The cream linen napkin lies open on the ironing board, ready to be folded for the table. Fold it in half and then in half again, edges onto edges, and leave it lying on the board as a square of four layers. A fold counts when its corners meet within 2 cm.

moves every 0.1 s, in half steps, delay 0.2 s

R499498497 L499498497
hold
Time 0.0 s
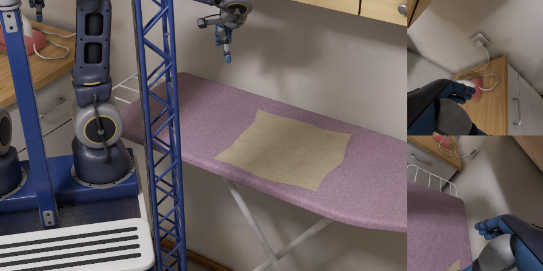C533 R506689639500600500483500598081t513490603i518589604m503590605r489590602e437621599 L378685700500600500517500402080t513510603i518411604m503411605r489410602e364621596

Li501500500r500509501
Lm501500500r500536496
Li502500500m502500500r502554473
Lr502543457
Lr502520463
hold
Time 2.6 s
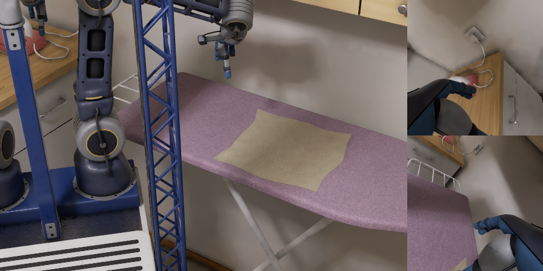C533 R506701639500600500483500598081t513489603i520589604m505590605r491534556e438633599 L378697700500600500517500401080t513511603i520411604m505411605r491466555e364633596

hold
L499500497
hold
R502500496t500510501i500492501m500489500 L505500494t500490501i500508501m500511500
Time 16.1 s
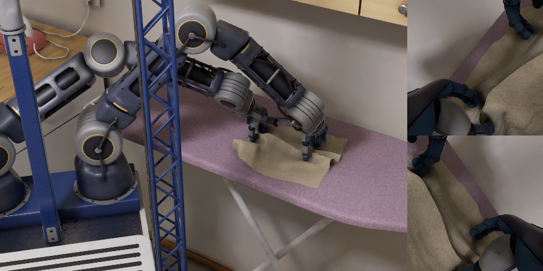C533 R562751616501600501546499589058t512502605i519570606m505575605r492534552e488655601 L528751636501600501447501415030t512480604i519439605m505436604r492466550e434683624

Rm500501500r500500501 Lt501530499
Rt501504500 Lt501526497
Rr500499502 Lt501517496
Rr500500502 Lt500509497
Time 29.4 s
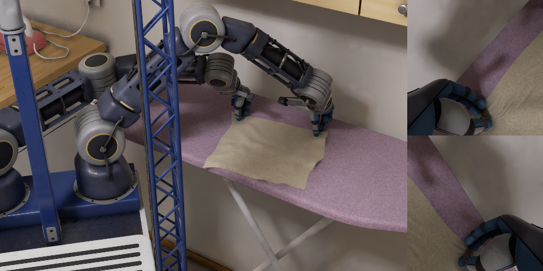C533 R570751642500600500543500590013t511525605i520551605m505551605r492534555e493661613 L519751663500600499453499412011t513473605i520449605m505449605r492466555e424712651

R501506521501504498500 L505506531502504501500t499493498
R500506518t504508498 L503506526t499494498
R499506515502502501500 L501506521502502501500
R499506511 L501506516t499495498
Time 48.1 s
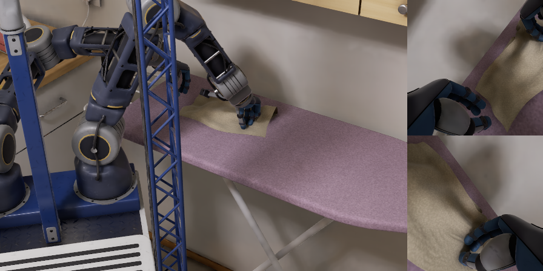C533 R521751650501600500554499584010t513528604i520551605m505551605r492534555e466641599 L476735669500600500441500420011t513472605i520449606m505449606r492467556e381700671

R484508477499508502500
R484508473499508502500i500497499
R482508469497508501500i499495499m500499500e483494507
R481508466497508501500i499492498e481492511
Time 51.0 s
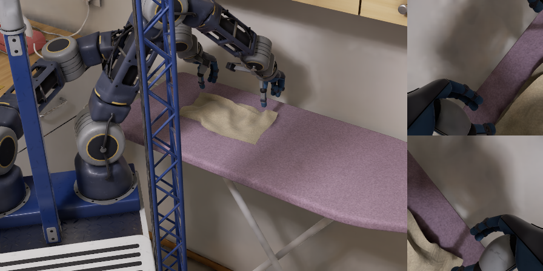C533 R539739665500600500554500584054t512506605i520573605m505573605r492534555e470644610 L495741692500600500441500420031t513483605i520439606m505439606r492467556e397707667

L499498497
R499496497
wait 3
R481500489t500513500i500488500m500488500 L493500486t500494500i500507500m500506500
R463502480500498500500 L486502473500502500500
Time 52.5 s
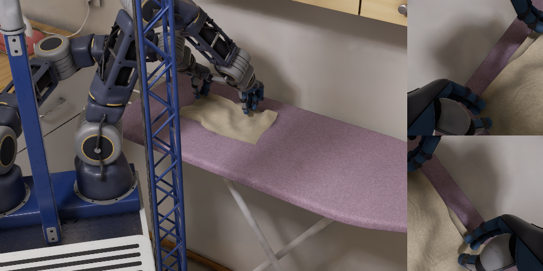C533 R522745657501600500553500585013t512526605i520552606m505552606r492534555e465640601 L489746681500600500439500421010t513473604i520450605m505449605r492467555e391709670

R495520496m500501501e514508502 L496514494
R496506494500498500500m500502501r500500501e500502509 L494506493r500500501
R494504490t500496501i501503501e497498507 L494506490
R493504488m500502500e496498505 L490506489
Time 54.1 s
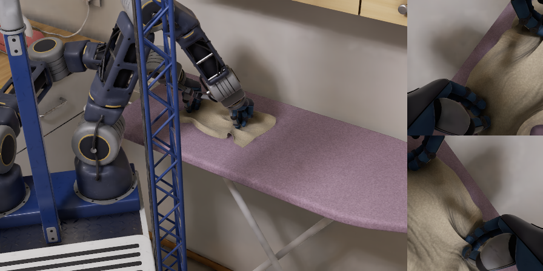C533 R516751648501600500552499585000t514537602i519549604m506549603r492534552e464640599 L483751672501600501439501421010t512472604i520449606m505449605r492467556e386709672

R499494497t500503499i499498500m499498500r500500499 L499496497t500511501i500495499m500493500e500502500
R501482498t499494501i500503500m500503500r500500502 L499482497t500512500i500494499m500492499e503498499
R504464500t499487502i501507501m500507501r500500505 L502462501i500495500m500495500e504488497
R510448502t499486503i501508501m500508502 L503450504t500500499m500499500
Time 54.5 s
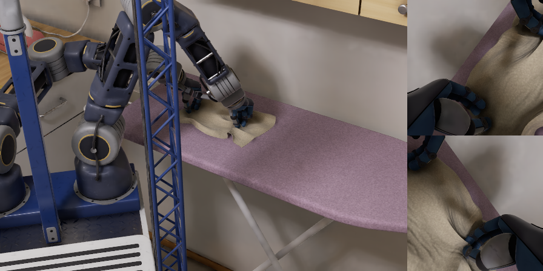C533 R516750648500600500552500585000t514537602i519549604m505549604r492534550e462639599 L483750672500600500439500421020t512478605i520447605m505445605r492467556e387709672

R516452503t499490502 L506454507t500496500m500501501
R525464508500502500500 L509466513t500495500i500500501
R536478513 L516476523500498500500m500501500
R545486517500502500500 L519484529500496500500
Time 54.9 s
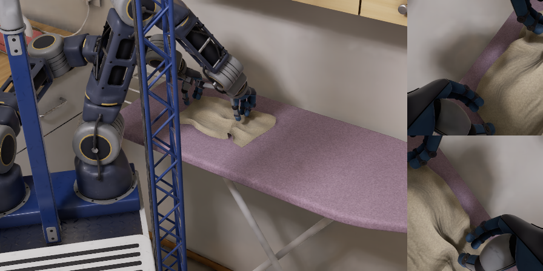C533 R519741649500600500553500585020t513523605i520556605m505556605r492534555e457637601 L484741674500600500439500421025t512481604i520443605m505442605r492467556e388704670

R532492511 L515492520
R512494503
R501496498
hold
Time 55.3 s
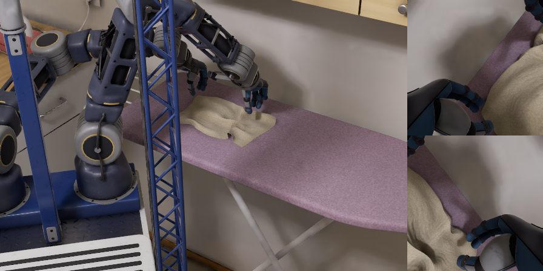C533 R526739652500600500554500584022t512522605i520557605m505556606r492534555e460638602 L488739679500600500441500420023t512478604i520443606m505443605r492467556e390703669

R501500498t500502500i500498500m500498500 Lt500497500i500502500m500502500
R505514489 L495514497t500496499i500503499m500502499r500500499
R512532479 L490532498t500498500i500502500m500502500e492522507
R513544477 L490544498t501495499i500504499m500503499e491530509
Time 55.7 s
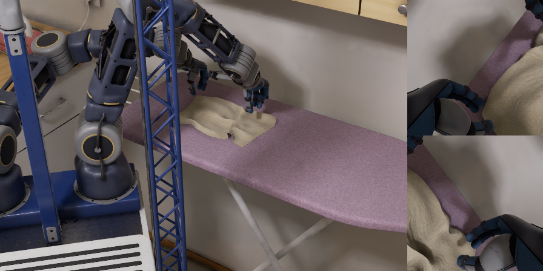C533 R527740652500600500554500584019t512524605i520555605m505555606r492534555e461639602 L487740679500600500441500420019t513476604i520445605m505445605r492467556e390704670

R508544484 L494544499t500500501i500500501m500500501e492528507
R503538488 L496538498i500499500e493522506
R501530494 L497530496r500500501e498518504
R503516499 L499514497t500501500
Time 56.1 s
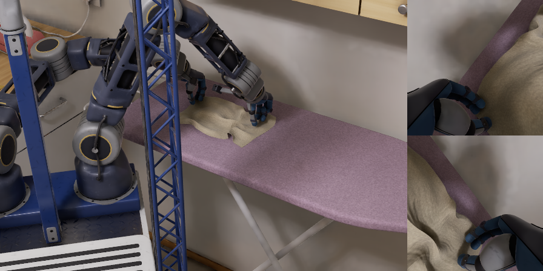C533 R529750648500600500554500584018t512524605i520555605m505555606r492534555e470643599 L486750679500600500441500420017t513475605i520446605m505445606r492467555e388710671

R503504504 L501504498
R507504508500498500500 L500506500500498500500
R512506512502496501500m501501500 L501504503
R516506517502494501500t500504499 L500504504500496500500
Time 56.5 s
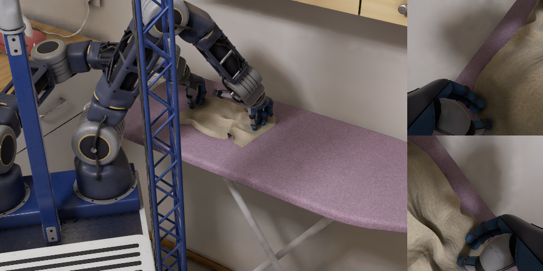C533 R530751649500600500553500585021t513521605i520554605m505554605r492534555e472643599 L486751679500600500441500419017t512476605i520446605m505446605r492467556e388710671

R519506520501492498500t499508498 L502504505
R522506524501492498500t499511498 L502504505499494502500
R524506525503492499500t499512498 L503506508502494501500m500500499
R524504525503490499500t500509498i500499500m499499500 L503504508502494501500t501497499
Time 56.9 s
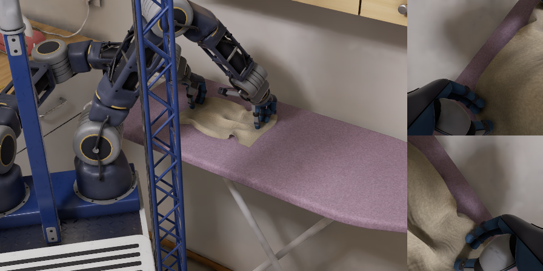C533 R533751653500600499549501587023t513518605i520553605m506554605r492534555e474645602 L486751680500600500443500418019t512478605i520446605m505446605r492467556e389710671

R522504524502490501500t501512497i499497499m499496498r500500498 L500504509500494500500t501496499i501499501m500499500
R522504524500492500500t501515496i499494499m499493498 L501506507500494500500t501495499
R520504523501492498500t501512497m500495498r500500497 L501504507
R517502519501492498500t500506499i500499500m500498500 L502504505502496501500t500496499
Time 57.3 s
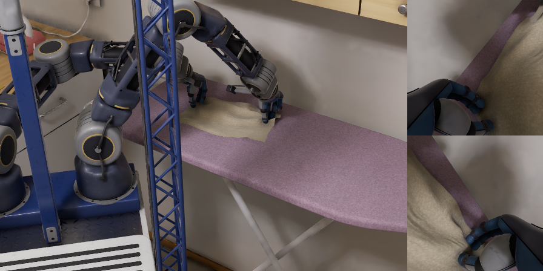C533 R538751658500600500543500590008t514529603i519549604m505550604r492534554e478648606 L487751682500600500447500415018t513477604i520448605m505446605r492467556e390710670

R515500514500494500500t500500501r500500498 L502504505500496500500i500496500
R513500510t499498501i501503501m500501501r500500498 L500504504500496500500i500495501
R507500508500498500500t499498501r500500498 Lt499498500
R504490502t498498500i501502501m500501501r500501498 L498492499i500495501
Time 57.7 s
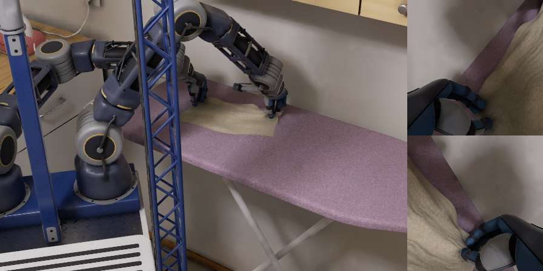C533 R541751662500600500539500592003t515532603i519547603m505548603r492534551e481650608 L488751683500600500449500414015t514475604i520447605m505446605r492467556e391710670

R501476498t498499500i500502501r500501499 L498476499t499504500i500491501m500496500
R499456497t499497501i500503501m500503501r500500501 L502456501500502500500t499509500i500490500m500493500e502484496
R499444497t500492501i500508501m500507501r500499504 L503444504500504500500t500509501i500495500e507480494
R500454500t500489501i500511501m500511501r500499505 L506456507i500499499
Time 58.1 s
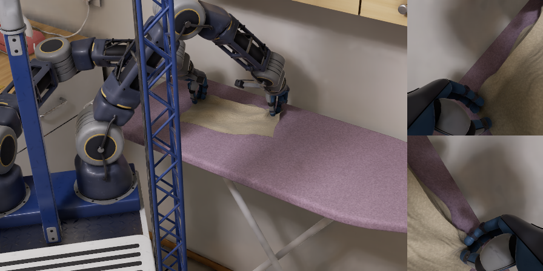C533 R542746663500600500539500592008t513529603i520550605m505550604r492535550e478648609 L488746683500600500449500414024t512477604i520439606m505442605r492467556e392707670

R503474504t500490500i500510500m500509500r500500504 L508476511500504500500
R506490507t500494500 L511488514i500501500
R507496508 L511492514
R504496506 L507496508
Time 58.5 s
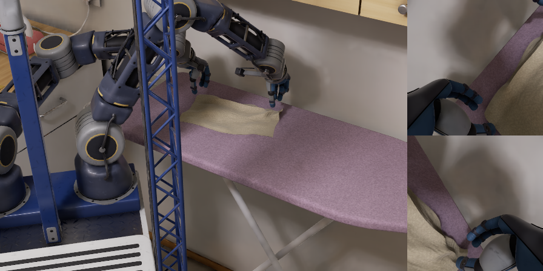C533 R543740664500600500539500592030t513518604i520561605m505560605r492534555e475647610 L489740686500600500447500415032t513483605i520438605m505438605r492467556e393705669

hold
hold
R500502513502496501500 L511504510502488501500
R501508527502492501500 L520508518502478501500
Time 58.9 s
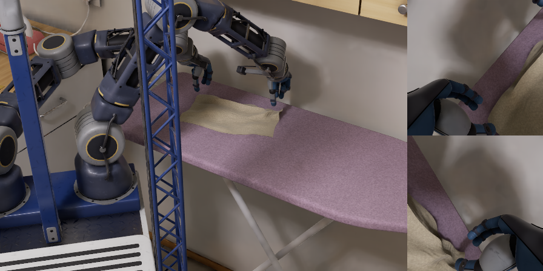C533 R543740665500600500538500592031t513517604i520562605m505561605r492534555e476647611 L491740688500600500447500415032t513483605i520438605m505438605r492467556e394705668

R500516524500492500500 L519514516501478498500
R499520515 L513520510501484498500
R498528508501498498500 L506530505500492500500e514520498
R499536502 L502534501e503528504
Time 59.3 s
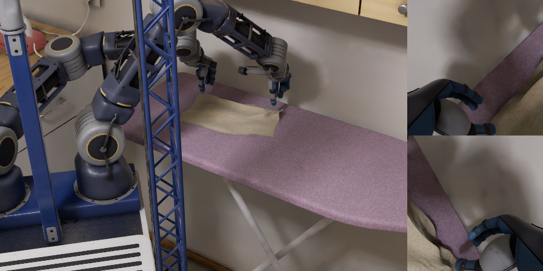C533 R543743670500600500534500594031t513517604i520562605m505561605r492534555e479650613 L494743691500600500459500409032t513483605i520438605m505438605r492467556e401706666

R499530497 L499530497e500522504
R500522496500500500500 L499522497
R499514497 L499514497
R498510499t500505500i500496500m500496500 L497510496t500494500i500506500m500505500
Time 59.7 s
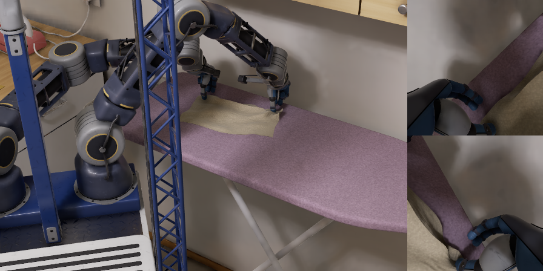C533 R544750670500600500534500594031t513517604i520562605m505561605r492534555e483652612 L495750691500600500460500408032t513483605i520438605m505438605r492467556e401710666

R497504496
R496504494i500496500m500496500 L495504496t500494500i500506500m500505500
R496504494t500505500i500496500m500496500 L496506494t500493499i500506499m500505500
R496504494i500496500m500496500 L496506494t500493499i500506500m500505500
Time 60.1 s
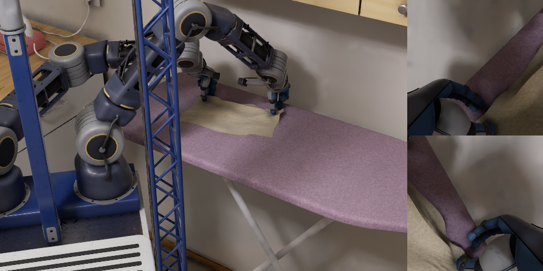C533 R543751670500600500534500594026t513519604i520558605m505557605r492534555e483653612 L495750691500600500460500408024t513480605i520444606m505443605r492467556e401710666

R497504492t500504500i500496500m500496500 L496506494i500505500m500505500
R497504492t500499500i500496500m500496500 L496504494t500495500i500504500m500505500
R497504492i500496500m500496500 L496504494t500495500i500505500m500505500
R495504491i500496500m500496500 L496504494t501495500i500505500m500505500
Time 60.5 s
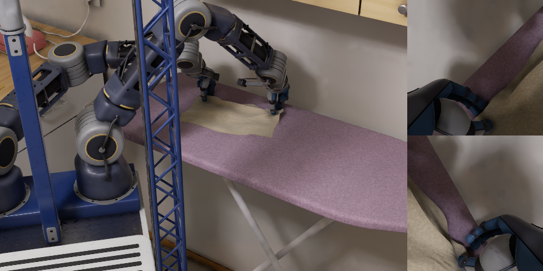C533 R543751669500600500534500594017t513523604i520553605m505552605r492534555e483652611 L494751689500600500460500408013t512475604i520450605m505449605r492467556e401710666

R495504491i500496500m500496500 L495504496t501495500i500505500m500505500
R495502491i500496500m500496500 L494504493t501495500i500506500m500505500
R496502489i500495500m500496500 Lt500494500i500506499m500505500
Ri500495500m500495500 L496504494t500494500i500506499m500506500
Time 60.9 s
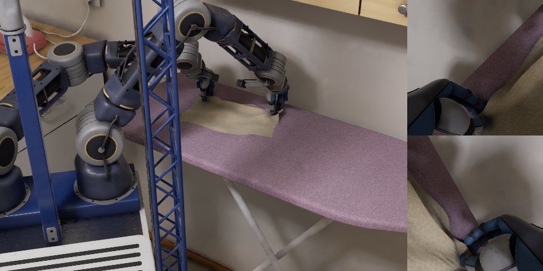C533 R542751668500600500534500594011t512525603i520549605m505548605r492534555e483652611 L494751688500600500460500408003t512471605i520456606m505455606r492467556e400710667

R497502492i500495500m500495500 L496506494t500498499m500507499
R498502495499500502500i500494499m500495500 L497504496499500502500t500493498i498504499m499505498r500500499
R499496497489500504500i500494499m500495500 L498500499488500506500t501485495i497507497m499509495r500500498
R500490500479500508500t500500501m500497500 L500492500480500510500t502478492i496509496m498511494r500500497
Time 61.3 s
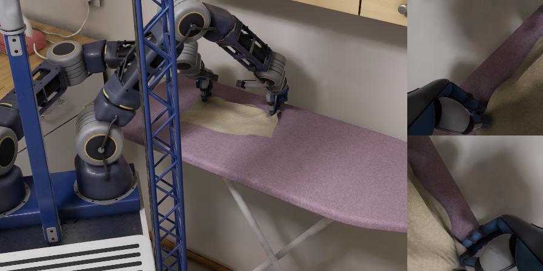C533 R542751667500600500534500594007t512523604i520544606m505542605r492534555e483652610 L494750688500600500460500408000t512470605i521460605m506457607r492467556e400710667

R501482503473500509500t501509499i499497499m500498498 L501482503474500512500t503477491i496510495m498512493
R501478503472500511500t502517496i498494498m500495496r500500497 L501478503472500511500r500500498
R500484500481500507500t502521493i497492496m499492495 L499484502481500507500r500500498
Lr500500498
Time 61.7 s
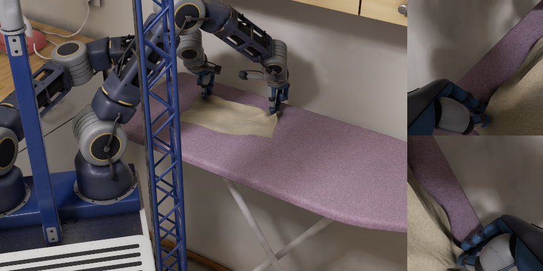C533 R542748667493598480533521592000t513527604i520539605m506539604r492534554e479652621 L494748688491598480461478410000t513469605i521459605m507457607r492466552e405708664

R499498497498500499500r500500498 Lr500500498
R498498499t502518494m498491496r500500498 Lr500500498
Rr500500498 Lr500500498
Rr500500498 Lr500499498
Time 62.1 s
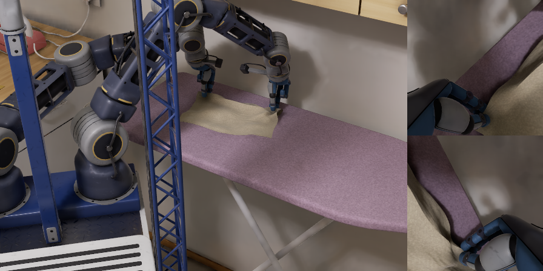C533 R542747667493597479533523592000t513527604i520538604m506538605r492534551e478652623 L494747688491597479461477411000t513469605i521459605m507457607r492466550e406708663

Rt502519494i496492497r500500498
R499496497t502520493r500500498 Lt502477491i496511495r500499499
R496484494i496491496m499491495r500501498 L496486494r500499499
R493470488503502499500t502521492i498490495m499490494 L494470490503502499500t502477490e495492502
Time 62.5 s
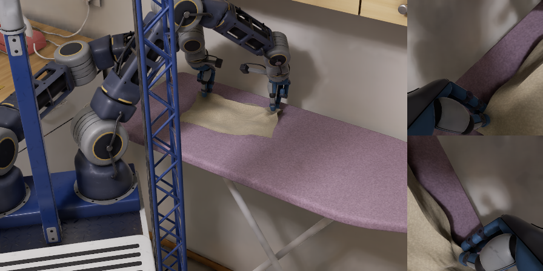C533 R542747667493597479533522592000t512527604i518539605m505538605r492534548e478652623 L493747688491597479461477411000t513469605i522459605m507457607r492465548e406708663

R484450477505504498500 L486450482504504497500t502476490m497513493e484484506
R476438466505506498500r499501499 L476438475504506497500r500499499
R472440460505506498500 L474440472506506496500
R472452460505506498500 L476450471506506496500
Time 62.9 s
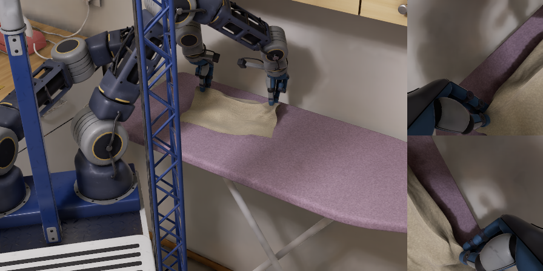C533 R539738663493598482535519591000t513528604i516540605m505537605r492535547e472646618 L491738685492598482459480411000t512467605i522460605m505458606r492464547e402704664

R474456461505506498500 L476456471505506498500
R474458461505506498500 L475458473505506498500e475482506
R473460458505506498500 L474460470506506496500
R471462458506506496500 L473462469506506496500
